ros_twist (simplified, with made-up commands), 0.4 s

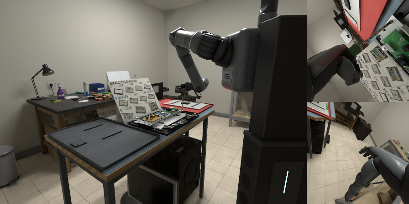R 469 -515 183, 0 0 -100, 98 21 0, 96, tips 17 -26 116, 31 121 114, 6 122 115, -20 122 111. L 541 323 176, -4 99 -16, -98 -1 18, 0, tips 23 -36 94, 25 -44 67, 6 -40 66, -13 -37 59. Base. Camera -684 453 370, 98 2 -22, 1 -100 -1

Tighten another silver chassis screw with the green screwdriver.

right_twist: {linear: {x: 0.000, y: 0.000, z: 0.000}, angular: {x: 0.00, y: 0.00, z: 0.00}}
right_gripper: {position: 0.096}
right_thumb: {thumb_x: 0.000, thumb_y: 0.000, thumb_z: 0.000}
right_index: {index_x: 0.000, index_y: 0.000, index_z: 0.000}
right_middle: {middle_x: 0.000, middle_y: 0.000, middle_z: 0.000}
right_ring: {ring_x: 0.000, ring_y: 0.000, ring_z: 0.000}
left_twist: {linear: {x: 0.048, y: -0.009, z: -0.002}, angular: {x: 0.00, y: 0.00, z: -0.72}}
left_gripper: {position: 0.000}
left_thumb: {thumb_x: 0.000, thumb_y: 0.000, thumb_z: 0.000}
left_index: {index_x: 0.000, index_y: 0.000, index_z: 0.000}
left_middle: {middle_x: 0.000, middle_y: 0.000, middle_z: 0.000}
left_ring: {ring_x: 0.000, ring_y: 0.000, ring_z: 0.000}
cmd_vel: {linear: {x: 0.000, y: 0.000}, angular: {z: 0.000}}
